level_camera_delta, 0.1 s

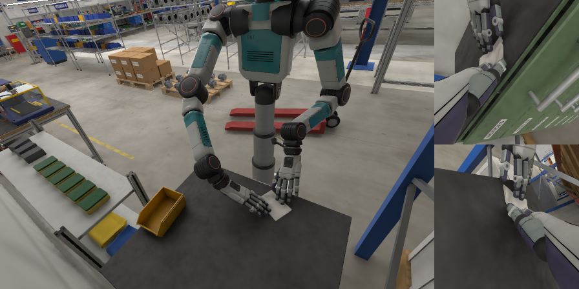R 9 675 449, -2 97 -23, 98 -3 -21, 26, tips 56 104 74, 26 140 92, 4 149 98, -17 141 93, -39 121 81. L 216 669 541, 28 96 -8, 56 -9 83, 31, tips 55 -104 74, 24 -144 86, 2 -154 91, -18 -142 93, -39 -121 80. Camera 1643, -7 62 78, 99 12 0

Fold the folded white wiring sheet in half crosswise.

R498506500501500503485t500500500i501495506m501497503r500499500l500499500 L502506502504500497485t500500500i503505508m504506508r500500500l500500500
